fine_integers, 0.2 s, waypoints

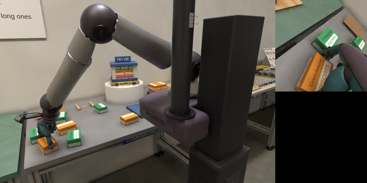R 386 500 857, 1 0 -100, 97 23 1, 87, tips 15 -5 124, 24 99 126, 6 96 125, -10 40 66, -22 39 59. Base. Camera -392 490 1275, 82 -49 -29, -52 -86 -3
38572,49988,85700,19505,24601,103,8724,1534,-466,12428,2384,9908,12590,630,9608,12524,-1014,4043,6569,-2153,3886,5946,0,0,0

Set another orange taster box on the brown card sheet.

38608,49985,85714,19506,24602,100,6900,1534,734,12528,2384,9408,12590,630,9309,12524,-1014,4043,6269,-2052,3886,5746,3,-25,0
